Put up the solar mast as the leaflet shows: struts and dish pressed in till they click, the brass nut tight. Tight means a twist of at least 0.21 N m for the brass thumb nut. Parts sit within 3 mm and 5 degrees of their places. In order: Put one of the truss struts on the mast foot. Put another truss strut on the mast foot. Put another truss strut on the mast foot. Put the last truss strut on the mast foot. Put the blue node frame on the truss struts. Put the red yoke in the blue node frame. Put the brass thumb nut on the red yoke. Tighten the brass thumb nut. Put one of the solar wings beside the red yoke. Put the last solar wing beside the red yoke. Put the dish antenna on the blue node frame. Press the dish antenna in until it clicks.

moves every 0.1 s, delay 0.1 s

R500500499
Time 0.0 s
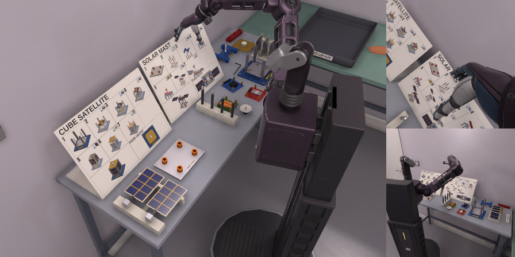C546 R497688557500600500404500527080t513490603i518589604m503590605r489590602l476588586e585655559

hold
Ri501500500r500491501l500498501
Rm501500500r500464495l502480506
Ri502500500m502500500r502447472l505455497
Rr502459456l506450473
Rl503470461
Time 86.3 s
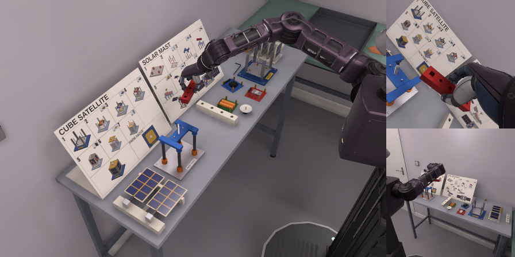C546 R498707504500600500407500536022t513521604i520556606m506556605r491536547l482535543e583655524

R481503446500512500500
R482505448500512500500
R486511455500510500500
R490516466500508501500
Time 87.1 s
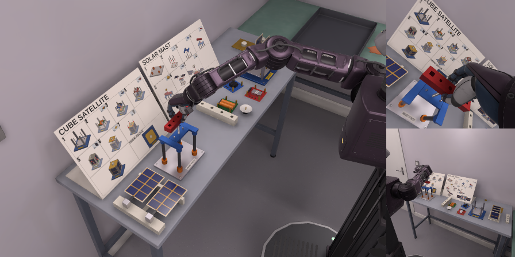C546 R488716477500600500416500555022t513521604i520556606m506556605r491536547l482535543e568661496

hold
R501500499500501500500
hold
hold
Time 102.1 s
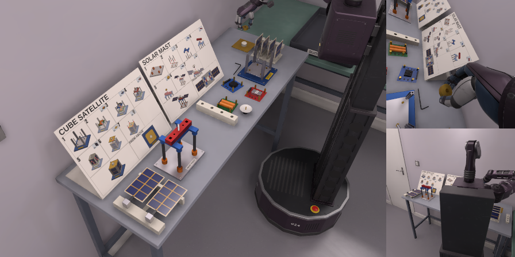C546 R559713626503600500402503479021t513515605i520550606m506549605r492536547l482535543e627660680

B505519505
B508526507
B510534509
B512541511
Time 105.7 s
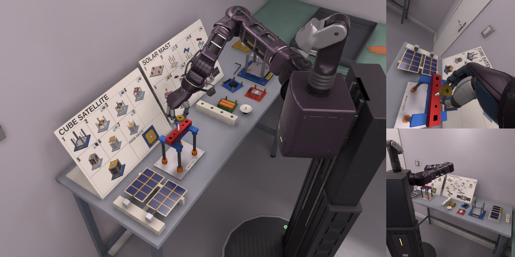C546 R489715477500600500411500454021t512515605i520550606m505549605r492536547l482535543e540662547

R501500498
hold
Rt503514497
hold
hold
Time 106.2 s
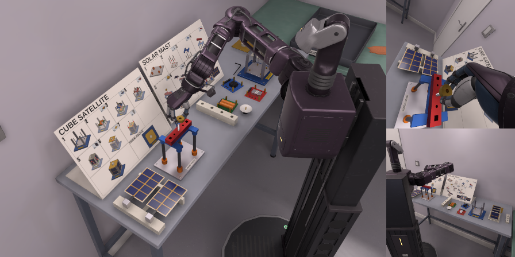C546 R489715477500600500411500454021t512515605i520550606m505549605r492536547l482535543e540662547

R498504499
R496508500
R496511500
R497510500
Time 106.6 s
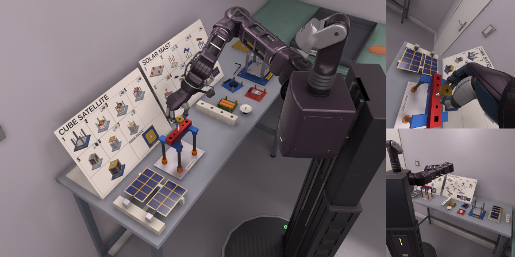C546 R488717477500600500411500454021t513515605i520550606m505549605r492536547l482535543e540663547

R499509499
R500508499
hold
Rt501516497i497489496
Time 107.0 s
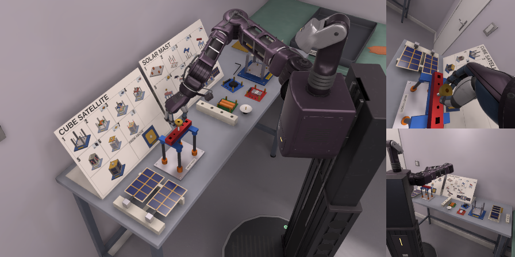C546 R487720477500600500411500454021t513515605i520550606m505548604r492536547l482535543e539665546

Rt501517496i497488495
Rt501513498i498490496m501497499
hold
R501502499
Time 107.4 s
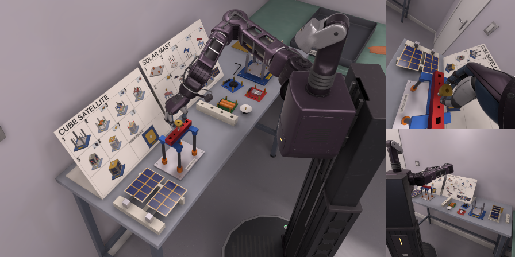C546 R487721477500600500411500454021t512516605i520550606m505549605r492536547l482535543e539665546

R501508499m500497499
R501511499
R501510499
R501506499
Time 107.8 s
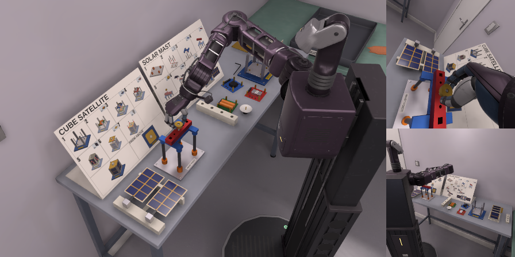C546 R487724477500600500411500454021t512515605i520550606m506549605r492536547l482535543e539666546

hold
R501501498
Rt503514497
hold
R501499499501504500500
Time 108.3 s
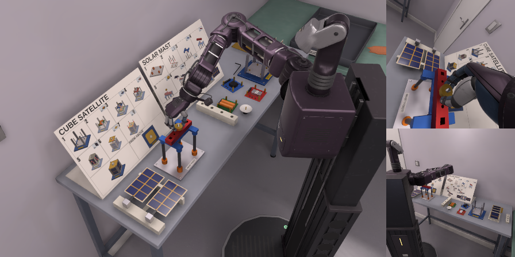C546 R487725477500600500411500454021t512516605i520550606m506549605r492536547l482535543e538667546

R501499500501522500500t503512498i498491497
R501498501500543500500e481496483
R502498501500557500500e470482471
R502498501500560500500t504513498i498490496m499496498e464463456
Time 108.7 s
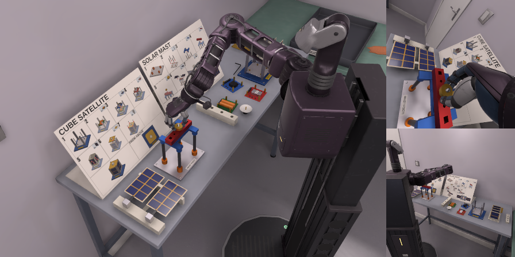C546 R487725477501600500402501478021t512516605i520550606m506550605r492536547l482535543e535667544

R503498500501560500500t504514498i498489496m499495498e464443440
R503498501501561500500t504515498e470437429
R503498502502562500500e477444425
R504498501502563500500t503511498i499492497m500496498e485457428
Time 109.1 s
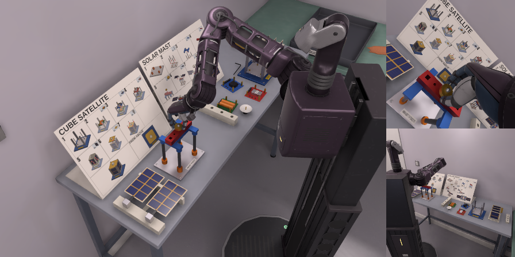C546 R487725478501600499415501553021t512516605i520550606m505549605r492536547l482535543e523650524

R504498501501562500500t501504499i499497499m500499499e491467432
R503498500501554501500t499499500i500501500m500501500e495480448
R502498496501516501500t499497500i499503500m500504500
R501498493500473500500t500496500i500505500m500505500
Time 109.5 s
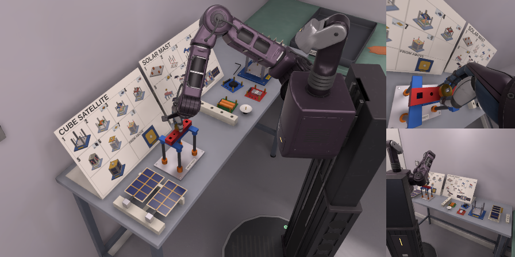C546 R488725479500600500478500598023t512514605i520551606m505550605r492536547l482535543e518637499

R501499494500446499500t501496500i500512499m500512500r500500503l500500502
R501499497500438500500t501501500i500511499m500512500r500499503l500499503
R502499498500437500500t501505500i500507499r500499506l500499505e515510557
R502500498499437500500i500501500m500501500r500499504l500499504e519530577
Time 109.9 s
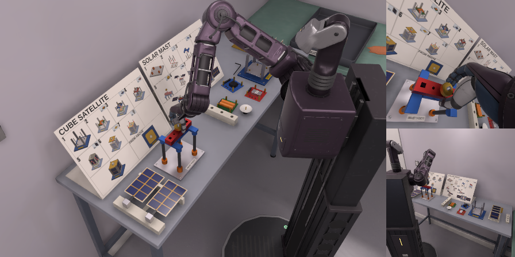C546 R488725477501600500434500575038t512511605i520563605m505562605r492535549l482534545e521634504

R501500499499438500500i500497500m500498500r499500503l500500502e526546585
R501500500499438501500m500497500r500500502l500500501e534551579
R501499501500437501500l500500501e538548566
R501500501500439501500t500506500i500495500m500495500r500499502l501499502
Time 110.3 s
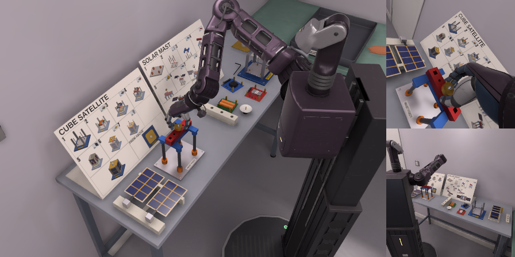C546 R489725477501600500400501503034t513516605i520562605m505563605r492534554l482534549e530647532

R500500500499448501500m500495500
R499499498499458501500t500506500i499500500m501500500
R500499499499464500500t500506500i500501500m500501500e504490499
R500499499499476500500t500501500i500499500m500498500e502501502
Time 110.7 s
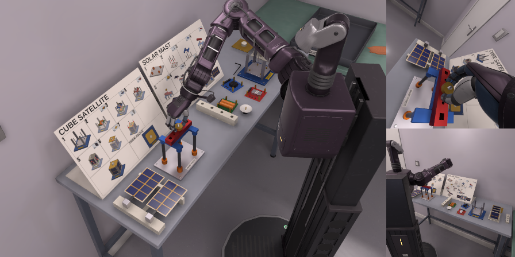C546 R489725477500600501422501437025t513521605i520560605m505560606r492533556l482533550e538652542

R500499500499499501500t500505498i500496499m500495499r500500499l500500499e502505503
R500500499500520500500t500509497i499494499m500494498r500500497l500500498
R500500499501532500500t500507498i500497500m500496499
R500499499501542500500t500507498i500497499m500495498r500500497l501500498
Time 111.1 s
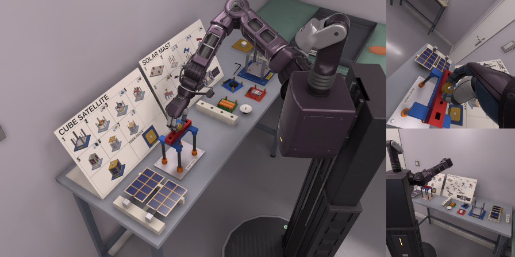C546 R489725477500600500428500431023t513523604i520558605m505559606r492533555l482533549e539652543

R500499499500553501500t501508498i500497499l501500498
R500499499500560501500t501509498i499496499m499494498r500500498e473505478
R500499498499563501500t501510497m499493498r500500498l500500498e465491462
R500499499500563500500i499495499r500500498e463472445
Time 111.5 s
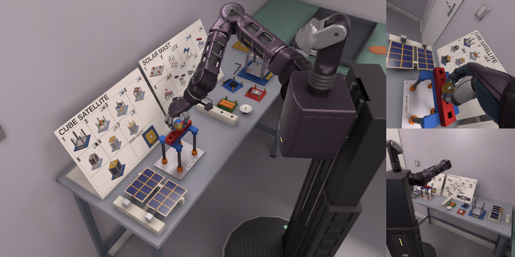C546 R489725477501600500401501487022t513524604i520558605m506560605r492533552l483533547e533656540

R500499499501562500500r500500498l500500498e467459432
R501499500501562500500r500501498l500501498e475455424
R501499500501563500500t500508498i500497499m500495498r500500498e484459423
R501499501501564500500t500504500i500499500m500498500r499500500l501500500e491469428
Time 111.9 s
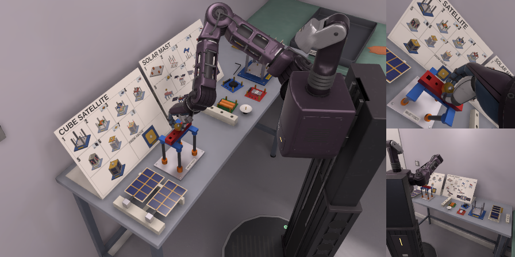C546 R488725477501600500422501563022t514524604i520558605m505559605r492533549l482533545e521643516

R501498501501562500500t499500500i500501500m500501500r500500501l500500501e492488448
R502498500500530500500t500498500i500503500m500503500
R502499500500485500500t500497500i500504500m500504500r500500501l500499501
R502500500500451500500
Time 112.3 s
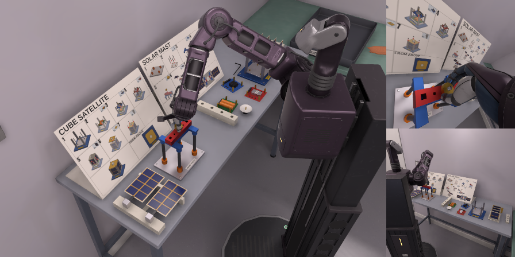C546 R488725477500600500483500599026t513521605i520559605m505561605r492534550l482533545e518636496

R502499499500439500500i499500500m499500500
R502500498500437500500t500500499m500499500e515506552
R502500498500436500500i500499500e518525573
R502500499499437500500t500499500r500500502l500500501e524542585
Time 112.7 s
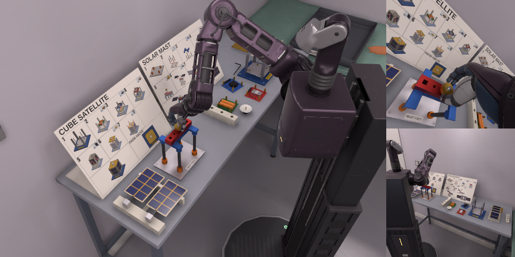C546 R488725477501600500424500565030t514519605i520561605m505562605r492533550l482532546e522634507

R501499500499437500500t499498500e532549582
R501499500499437501500i500501500l500500502e537549570
R501500499500437501500t499502500i500499500m500498500r500501504l501501504e535533550
R500500499500445501500t499504500i500496500m500495500
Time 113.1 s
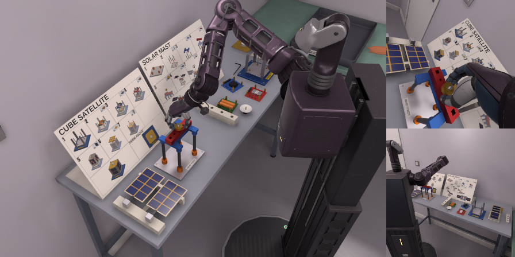C546 R489725477502600501401502489031t513518604i520561605m505562605r492533552l482532547e532650536

R500499499499454501500m500495500
R500498499499463501500t500504500i500496500m500500499r500500501
R500498499499469501500t500499500i500501500m500499499e503498502
R500499499499479501500t500504499i499499500m500496499r500500499l500500499
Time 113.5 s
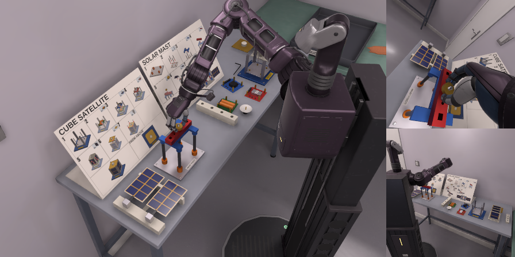C546 R489725477501600501427501432025t513521604i520558605m505559606r492534555l482533550e538650542

R500499499499489501500t500509498i499496499m500494499r500500497l500500498
Rt500510498
Rt500507498i500497499m500496499r500500498l500500498
Rr500500498l500500498
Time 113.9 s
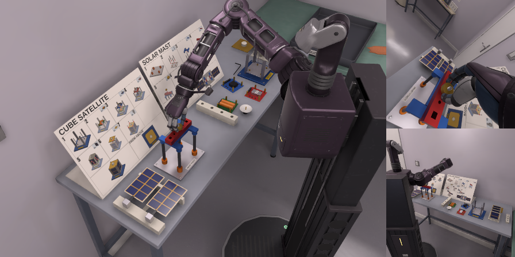C546 R488725477499600500441500419023t513522604i520558605m505558605r492534553l482533548e539652543

R501500499500505499500r500500498
R502500499500517499500t500508499r500500498l501501498e502502502
R502500498501527499500i500497500r500500498e503514508
R501500498500533500500i499496500m500495499r500500498l500500498e501525509
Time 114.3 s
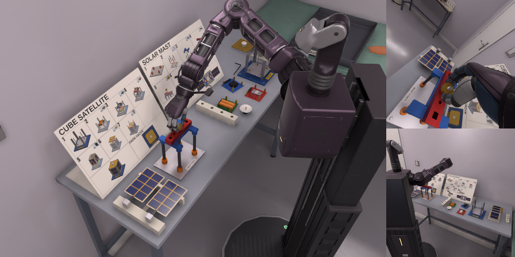C546 R488725477500600500435500424023t512522604i520558605m505558605r492534551l482534546e539652543

R500500499500542500500t502509497i499496499m500494498r500500498l500500498
R500500499500553501500t503511497i499495499m500493498r500501498
R500500499501560501500e471503475
R500499498500562501500t502510498l500501499e464485460
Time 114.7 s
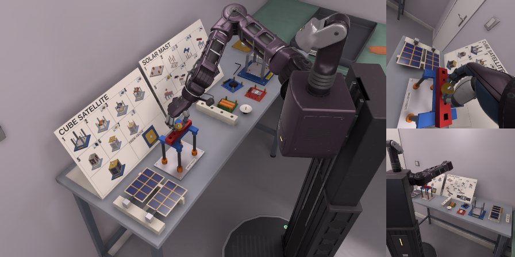C546 R489725477501600500406501467023t512523604i520558605m505558605r492534548l482534544e537659543

R500500498500562500500r499501499e462466444
R501500499501563500500e465455431
R501500499502563499500e473452425
R501499500502563499500t502509498i499496499m500495499r500501499e482458423
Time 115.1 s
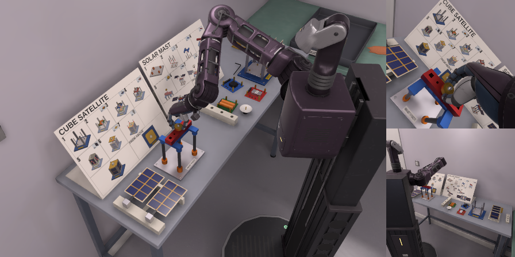C546 R488725477500600499411501546023t512522604i520557605m505558605r491535547l482535543e523649525

R501499500501563499500t501504499i500498499m500498499e489468429
R501499500501562500500t500499500i500501500m500501500r500499500e493481441
R501499499501530500500t500497500i500503500m500503500r500499501e499487465
R501499499501486500500t500497500i500504500m500504500
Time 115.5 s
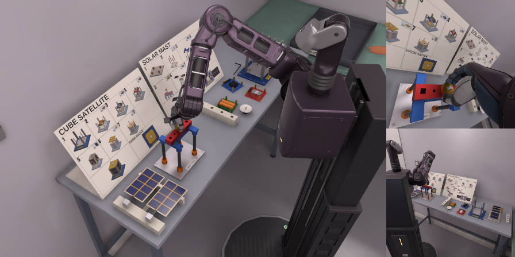C546 R488725477500600499473501596024t512521604i520558605m505558605r491536547l482535543e518637499

R501499500500452500500
R502499500500439500500t500498500r500500501l500500501e513493535
R503499499500436500500r500498502l500499503e514509557
R502500498500436500500t501499500r500499505l500499502e516528577
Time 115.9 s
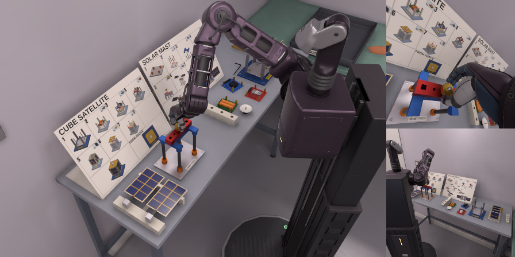C546 R488725477500600500439500579031t512518604i520562605m505562605r491535548l482535543e521633501

R501500499499438500500l500499504e523544584
R500500500499437500500e532550582
R501500500500438501500r500500502e537551571
R501499500500439501500t500501500m500499500r500500503l501499503e535538551
